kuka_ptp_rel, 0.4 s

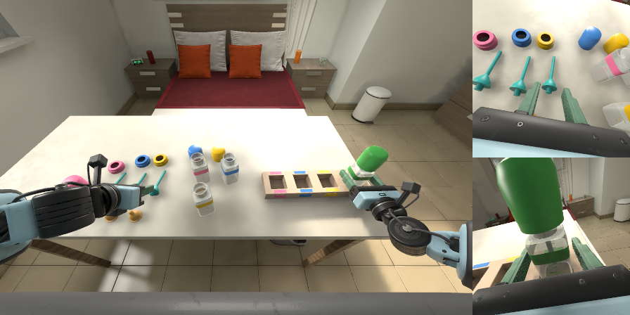R joints 77 79 -94 119 -48 -49 -54, 522 -394 64, 98 3 -17, 3 -100 -1, 72. L joints 92 74 -86 140 29 -66 74, 456 281 81, 66 -6 -75, -9 -100 0, 40. Torso joints 391. Base. Head 0 49. Camera 198 0 512, 66 0 -75, 0 -100 0

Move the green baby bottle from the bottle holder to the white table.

R: PTP_REL {A1 0.31, A2 -0.71, A3 0.39, A4 -0.80, A5 0.69, A6 0.47, A7 -0.42}
L: PTP_REL {A1 1.89, A2 0.69, A3 1.98, A4 1.31, A5 3.87, A6 -1.59, A7 -1.42}
